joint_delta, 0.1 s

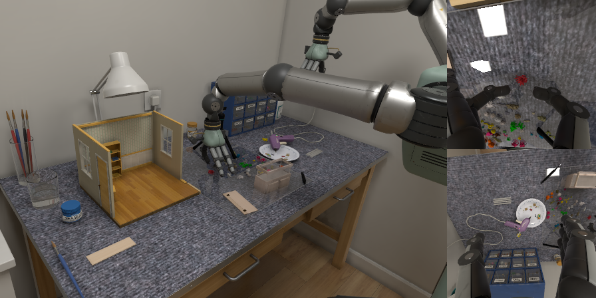R joints 141 15 -131 86 -72 50 60, 566 -146 335, 0 0 -100, 0 100 0, 126, tips 0 -75 145, 23 74 147, 0 74 147, -23 74 147. L joints 94 11 -130 36 -72 35 -72, 685 260 34, -8 1 -100, 98 -18 -8, 34, tips 0 27 129, 23 -103 129, 0 -25 130, -23 -103 129. Torso joints 629. Camera -62 988 573, 63 -66 -41, -70 -71 8

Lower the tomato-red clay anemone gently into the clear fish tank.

L493512514518508479509501t500499500i500501500m500499500r500500499
